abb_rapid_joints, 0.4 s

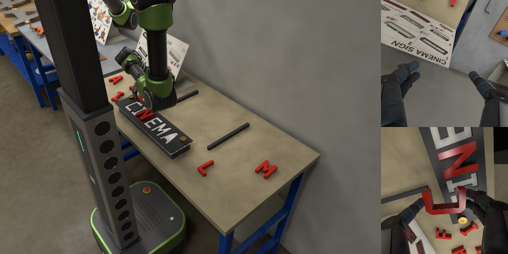R joints -80 -5 102 -41 -96 -93, 213 108 121, 1 0 -100, -98 20 -1, 74, tips 0 -45 145, 12 46 147, -12 46 147. L joints 32 32 92 -41 -107 -122, 517 572 354, 0 0 -100, -31 95 0, 96, tips 0 57 146, 12 -56 147, -12 -56 147. Torso joints 826. Base. Camera -412 -993 961, 49 59 -64, 77 -64 0
T_ROB_R: MoveAbsJ [-80.3,-5.4,102.0,-41.1,-96.0,-92.9], vmax, fine, tool0;
T_ROB_R: g_MoveTo 73.9;
T_ROB_R: Set_thumb [0.0,-45.2,145.0];
T_ROB_R: Set_index [11.5,45.8,146.6];
T_ROB_R: Set_middle [-11.5,45.7,146.5];
T_ROB_L: MoveAbsJ [31.8,32.0,91.7,-40.6,-107.3,-122.1], vmax, fine, tool0;
T_ROB_L: g_MoveTo 95.6;
T_ROB_L: Set_thumb [0.0,56.9,145.7];
T_ROB_L: Set_index [11.5,-55.9,146.7];
T_ROB_L: Set_middle [-11.5,-55.7,146.8];
Set_torso [826.2];
Set_base [0.0,0.0,0.0];

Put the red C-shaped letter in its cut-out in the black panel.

T_ROB_R: MoveAbsJ [-87.9,0.4,91.5,-40.3,-90.3,-92.7], vmax, fine, tool0;
T_ROB_R: g_MoveTo 59.3;
T_ROB_R: Set_thumb [0.0,-22.2,141.9];
T_ROB_R: Set_index [11.5,25.8,144.6];
T_ROB_R: Set_middle [-11.5,24.8,144.5];
T_ROB_L: MoveAbsJ [31.7,32.0,91.8,-40.7,-107.3,-122.0], vmax, fine, tool0;
T_ROB_L: g_MoveTo 96.1;
T_ROB_L: Set_index [11.5,-56.3,146.6];
T_ROB_L: Set_middle [-11.5,-56.6,146.7];
Set_base [-0.1,0.0,0.0];
